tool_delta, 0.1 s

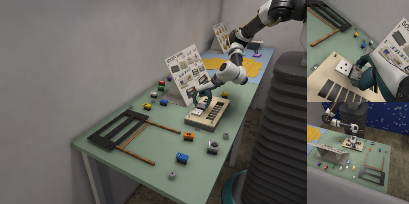R 230 526 907, -3 100 -4, -85 -1 53, 39, tips 15 19 124, 24 73 125, 6 73 125, -10 43 56, -22 42 51. Base. Camera 599, -2 48 87, 100 4 0

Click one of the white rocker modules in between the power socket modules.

R500501500500499501486t502530492i498484496m499485495r500499500l501499500 B500500500
